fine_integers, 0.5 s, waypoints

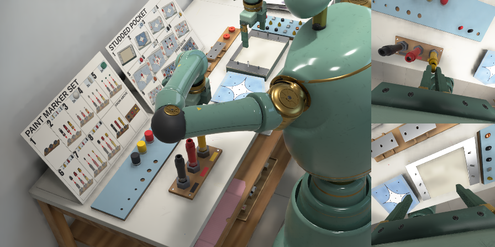R 466 -242 143, 0 0 -100, 0 -100 0, 110. L 374 243 179, 0 1 -100, 17 -99 -1, 11. Base. Camera -441 1212 1379, 48 -54 -69, -81 -58 -11
46566,-24214,14347,31390,21,-5,11000,37388,24259,17898,-31238,-2635,14,1069,0,0,0

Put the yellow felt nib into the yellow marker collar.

46568,-24216,14343,31390,20,-7,11000,37496,24251,17296,-31241,-2643,-12,0,13,5,-1
